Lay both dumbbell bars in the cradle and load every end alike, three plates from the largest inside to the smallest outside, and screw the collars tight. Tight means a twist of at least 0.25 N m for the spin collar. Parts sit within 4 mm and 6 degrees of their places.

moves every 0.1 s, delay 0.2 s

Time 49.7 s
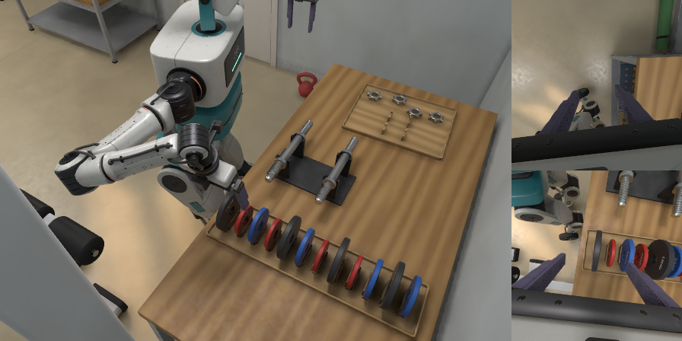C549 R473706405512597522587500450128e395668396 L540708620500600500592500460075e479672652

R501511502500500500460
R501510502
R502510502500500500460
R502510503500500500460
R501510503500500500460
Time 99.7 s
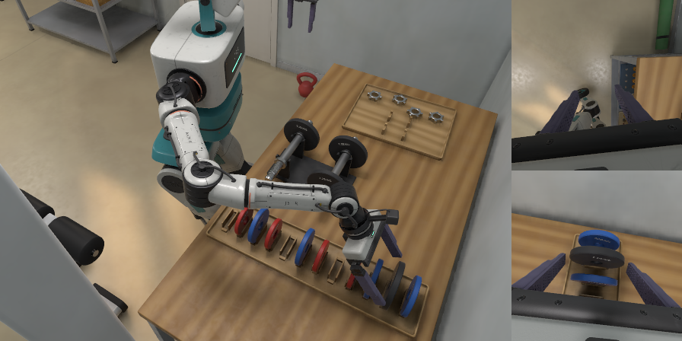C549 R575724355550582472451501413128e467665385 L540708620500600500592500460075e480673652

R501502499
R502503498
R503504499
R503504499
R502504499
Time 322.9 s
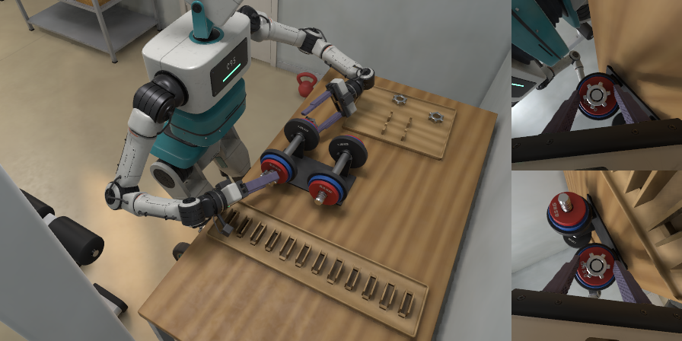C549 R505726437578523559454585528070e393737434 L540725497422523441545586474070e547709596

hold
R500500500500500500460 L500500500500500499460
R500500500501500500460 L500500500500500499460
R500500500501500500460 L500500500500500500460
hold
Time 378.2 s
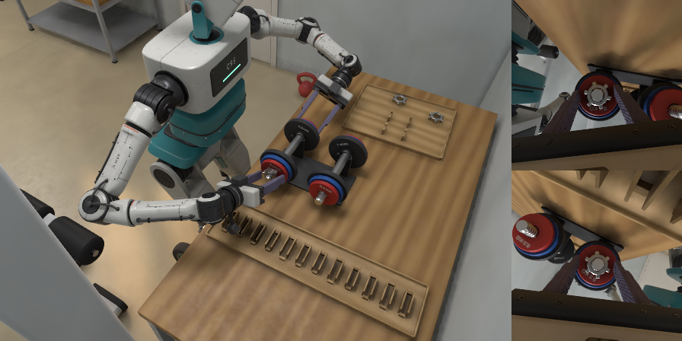C549 R507725440561539569421538548070e391710403 L538725494439539431579541454070e545704605

R500500500491500485500 L499499500509500515500
R501500500491500485500 L499499500510500515500
R501500500491500485500 L499500501510500515500
R500500500491500485500 L500500501509500515500
R500500500491500485500 L500499500509500515500
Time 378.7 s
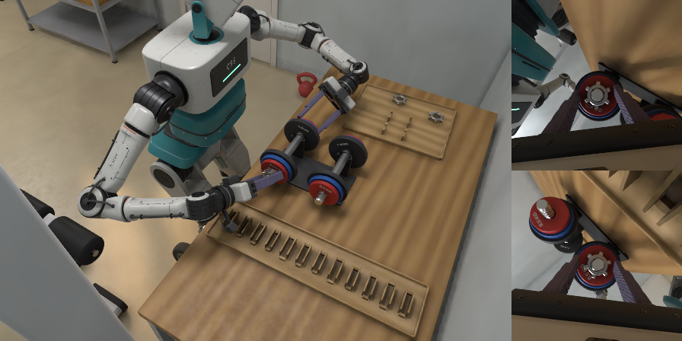C549 R507725440572531562437568538070e386719413 L538725494428531438562570464070e547706599

R501499500492500487500 L500499500508500513500
R500499500494500490500 L500500500506500510500
R500500500497500494500 L500500500503500506500
L500500500
hold
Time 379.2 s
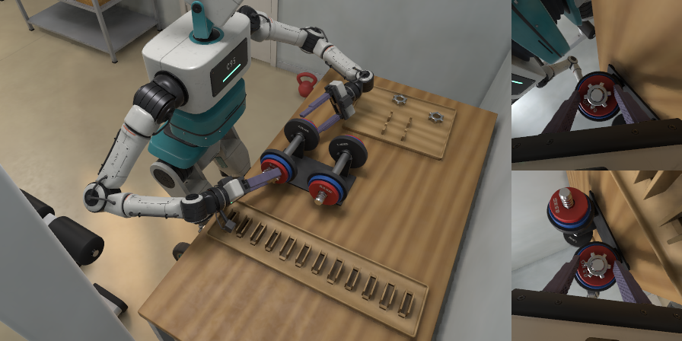C549 R507725439578522558456586527070e384726422 L538725494422522442543587475070e548708595

R500500500500500500460 L500500500500500500460
R500500500500500500460 L500500500500500500460
R500500500500500500460 L500500500500500500460
R500500500500500500460
R500498500500500500490 L500500500500500500460
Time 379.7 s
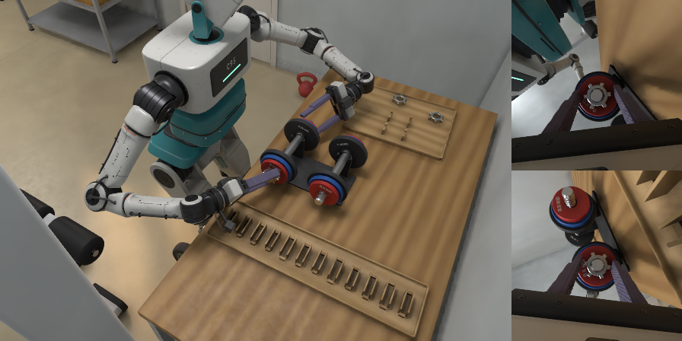C549 R507725440578522559456586527055e384726423 L538725494422521442542587475067e548708595

R500498500500500500490 L500499500500500500490
R500498500500500500490 L500499500500500500490
R500498500501500502500 L500499500499500498490
R501499500503500505500 L500500500497500494500
R501499501505500509500 L500500499494500490500
R500499501508500513500 L500499499492500487500e499493509
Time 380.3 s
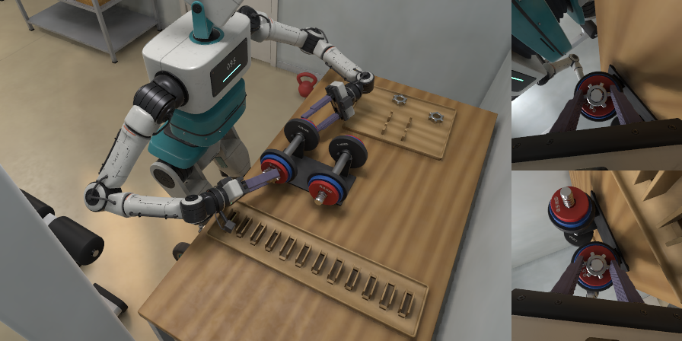C549 R507725440578523559454584528055e384724421 L538725494422523442544586474055e548708595

R500499500509500515500 L500499499491500485500
R500499500509500515500 L500499499491500485500
R500499500509500515500 L500499499491500485500
R500499500509500515500 L500499499491500485500
R500499500510500515500 L500499499490500485500
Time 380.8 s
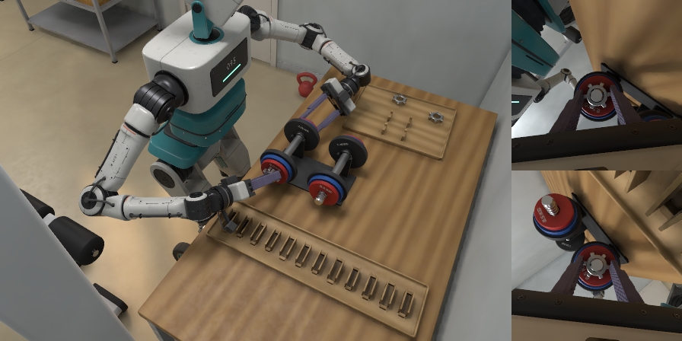C549 R507726440570533563435564540055e387716410 L538725494429533437564566462055e547705601

R500498500510500515500 L500499499490500485500
R500498500509500515500 L500499499490500485500
R500498500509500515500 L500499499490500485500
R500498500510500515500 L500499499490500485500
R500498500510500515500 L500499499491500486500
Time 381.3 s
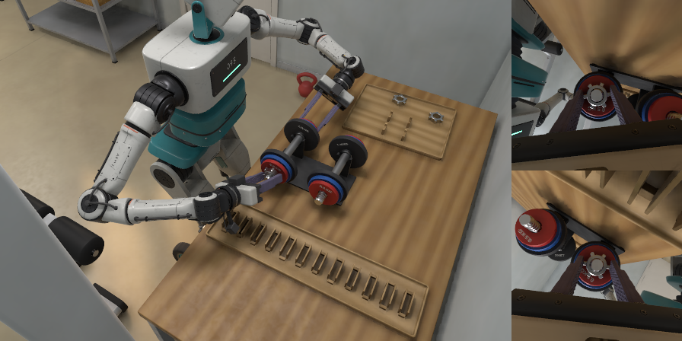C549 R506726440559540570420534549055e393708400 L539726493441541431580536453055e544703607

R500498500509500514500 L500499499491500486500
R500498501509500514500 L500499499490500485500
R500498501510500515500 L500498499490500485500
R500498501510500515500 L500498499490501485500
R500498501510500515500 L500498499490501485500
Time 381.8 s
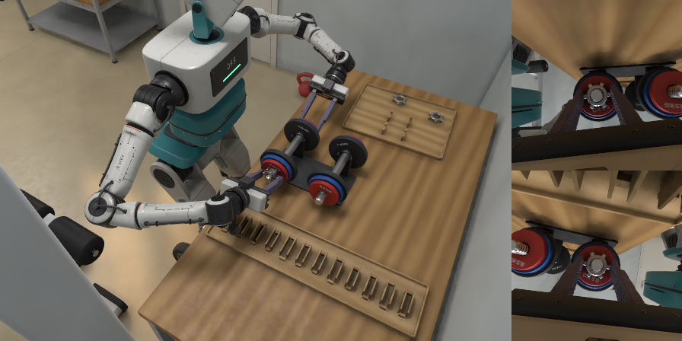C549 R506725440547543577414500552055e402706396 L539726493453543423586503449055e540701614

R500498501510501514500 L499498499490501485500
R500498501510501514500 L499498499490501485500
R500499501510501515500 L499498499490501485500
R500498501510501515500 L499498499491501485500
R500498501509501515500 L499498499491501485500
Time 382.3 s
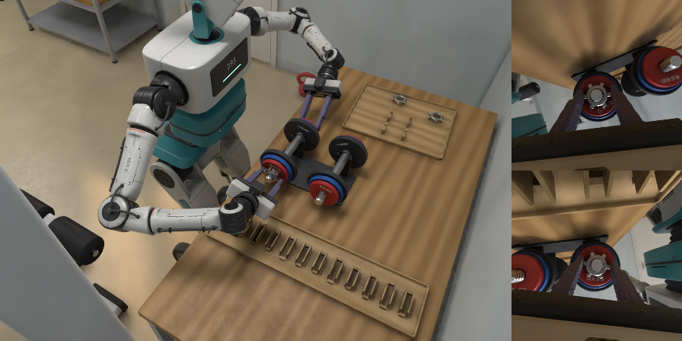C549 R506725441534540585420466549055e410708394 L539726493466541415582468452055e535699620

R500498501509501515500 L499498499490501485500
R500498501510501515500 L499499499490501485500
R500498501510501515500 L499499500491501485500e493499506
R500498501510501515500 L499498500491501485500e492500506
R500498501510501515500 L499498500491501485500e490505505
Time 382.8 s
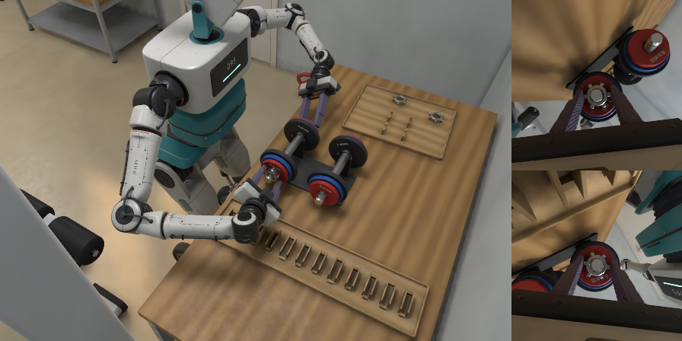C549 R506725441523533591435436540055e418710394 L539725493477533409567438460055e530698625

R500497501509501515500 L498498500491501485500e489510503
R500497501508501513500 L498498500492501487500e489511502
R500497500506501509500 L498499500494501490500e491510501
R500498500504501505500 L498499500496501494500e494507500
hold
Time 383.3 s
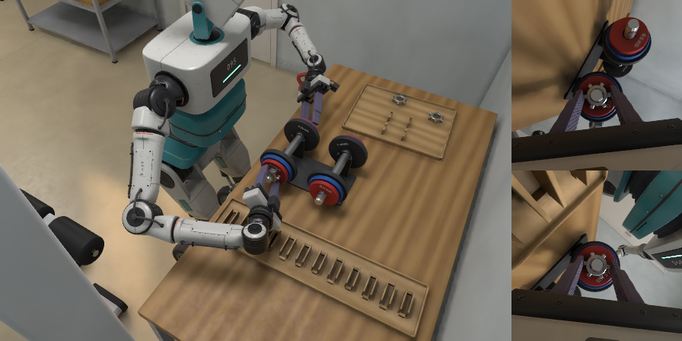C549 R506725441516523596456415528055e422712394 L539725492485523404548417472055e524702627

hold
R499500500500500500500 L499500500500500500500
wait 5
R500500500
hold
hold
R500500500500500500515 L500500500500500500515
hold
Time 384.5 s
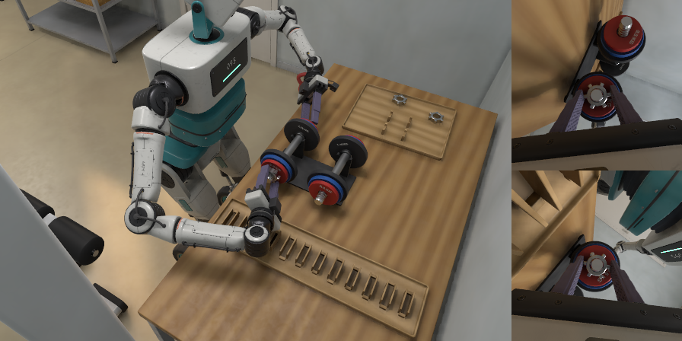C549 R506725441515522596458413526055e423712394 L540725492486522403544414474055e524702627

hold
L500500500
R500500500500500499500 L500500500501500501500
R500499500498500496500 L499500500502501504500
R500499501496501493500 L499500500504501508500
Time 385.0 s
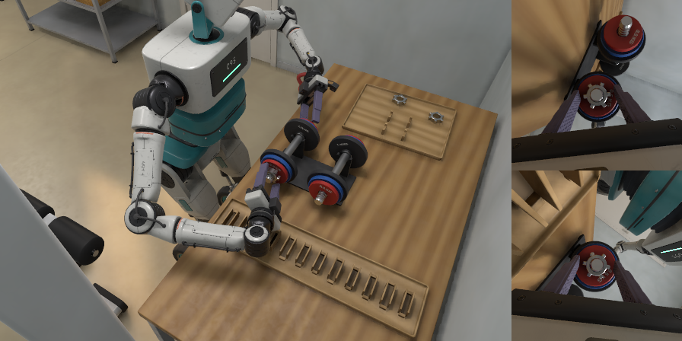C549 R506725441515522596458413526070e423712394 L539725492485522404545415474070e524702627

R500500500493500489500 L499501501507501512500
R500500499491500485500 L499501501509500514500
R500500500491500484500 L500501501509500515500
R500500500491500485500 L500500501509500515500
R501500499491500485500 L500500500509500515500
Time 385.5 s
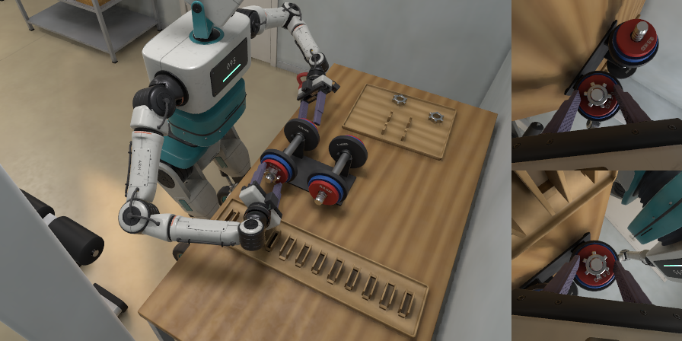C549 R506724441521530593440429537070e418711394 L539725493478530407562431463070e529698625

R501500499491500485500 L500500500510500516500
R501500500491500485500 L500500500510500516500
R501500500491500484500 L500500500509500515500
R500501499491500485500 L499500500509500515500
R500500500491500485500 L499500501509500515500
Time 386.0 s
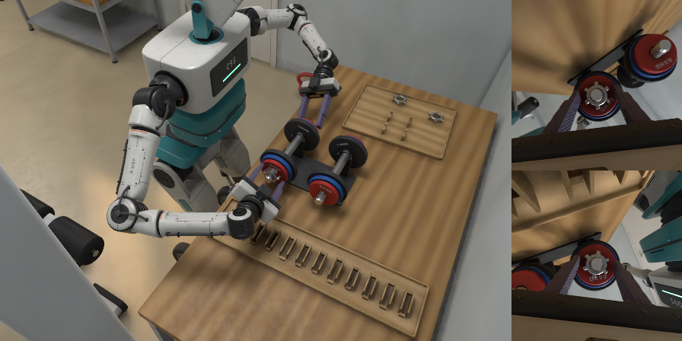C549 R506725441532539586423458548070e411708394 L539725493468539414579460453070e535698620

R501499500491500485500 L499500501509500515500
R501500500491500485500 L499500500509500515500
R500500499491500485500 L499500500509500515500
R500500500491499485500 L499500500509500515500
R501500500491499485500 L499500500509500515500
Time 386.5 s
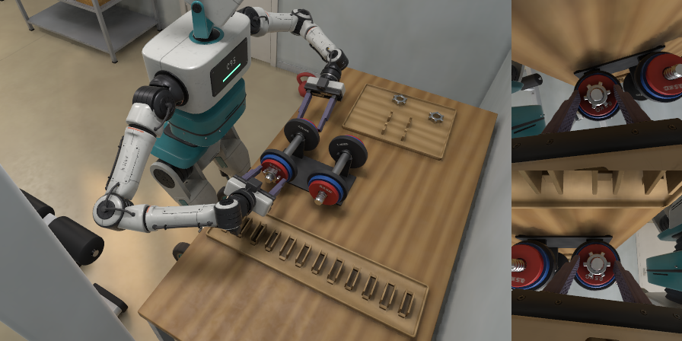C549 R506725441544543579415491552070e403706395 L539725493456543421586494449070e539700614

R501500499491500484500 L500500501509500515500
R500500499491500484500 L500499501509500515500
R500500499491500485500 L499499500510499515500
R500500499492500485500 L499501500510499515500
R500500500492500485500 L499500500509500515500
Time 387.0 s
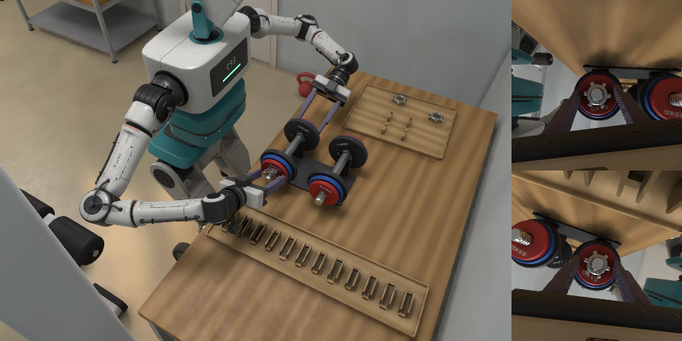C549 R507725440556541571418526550070e394705398 L538725493444541429583528451070e543703608

R500500500491500485500 L499500500509500516500
R501500500491500485500 L500499500509500516500
R501499500491500485500 L500499500509500515500
R500499500491500485500 L499499500509500515500
R500500500491500485500 L499499501509500515500
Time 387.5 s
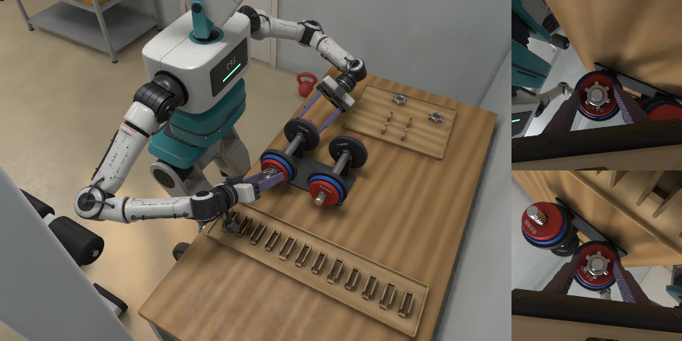C549 R507725440568535565430557543070e388712406 L538725493432535435569560459070e547705601

R501500500491500485500 L500500501509500515500
R501500500491500485500 L500500500509500515500
R500500500491500486500 L499500500509500514500
R500500500493500488500 L499500500507500511500
R501500500496500492500 L500499500504500507500
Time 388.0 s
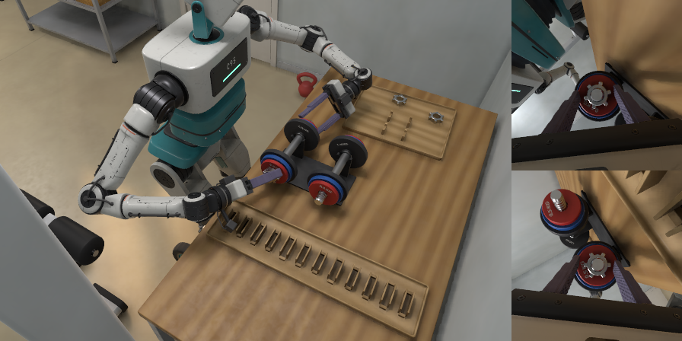C549 R507725440577525559450581530070e384721418 L538725494423525441548583472070e548707596

R501500500498500497500 L500500500502500503500
R500500500 L500500500
hold
R500500500500500500460 L500500500500500500460
R500500500500500500460 L500500500500500500460
R500500500500500500460 L500500500500500500460
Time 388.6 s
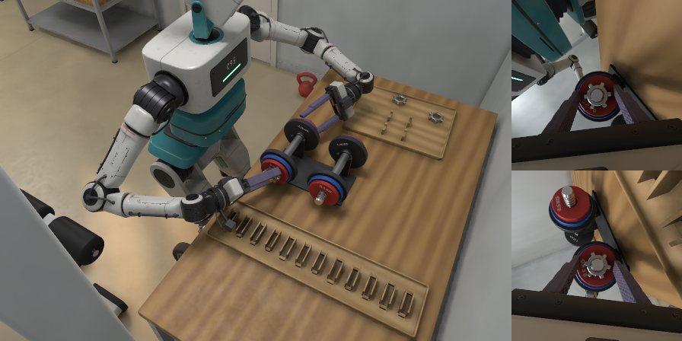C549 R507725440578522558456586526070e384724421 L538725493422522442542587476070e549707595

L500500500500500500460
R500500500500500500460 L500499500500500500490
R500498500501500500490 L500499500500500500490
R500498500501500500490 L500499500500500500490
R500498500500500499490
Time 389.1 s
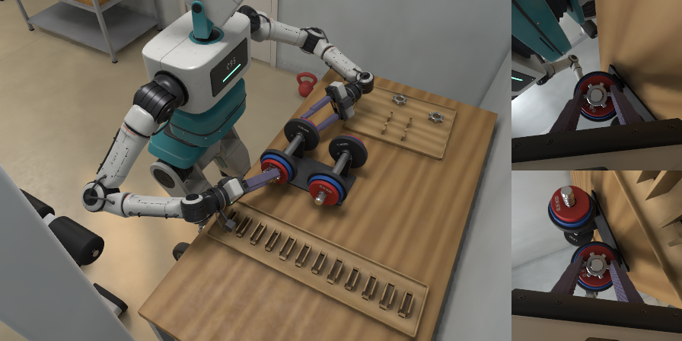C549 R507725440578522558456586526055e384724421 L538725493422522442542587476055e549707595

R500498500500500499500
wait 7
L500498501
hold
hold
R500498500502500501500 L500498500498500498500
R500498500503500504500 L500499500497500496500e501495504
R500498500505500507500 L500499500496500493500e500494505
R500498500506500508500 L500499500494500491500
